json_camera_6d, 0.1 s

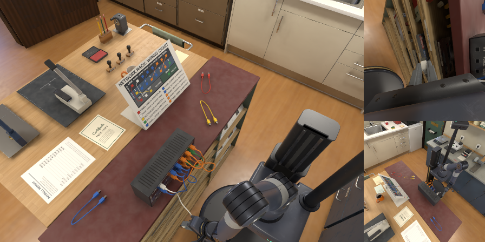R 19 463 1103, -61 20 77, -63 -70 -33, 15. Base. Camera 2005, 0 -58 -82
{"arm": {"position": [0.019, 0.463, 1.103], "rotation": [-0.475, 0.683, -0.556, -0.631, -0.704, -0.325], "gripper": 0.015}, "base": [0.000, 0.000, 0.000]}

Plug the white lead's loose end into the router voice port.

{"arm": {"position": [0.017, 0.455, 1.093], "rotation": [-0.562, 0.563, -0.606, -0.533, -0.807, -0.255], "gripper": 0.000}, "base": [0.000, 0.000, 0.000]}
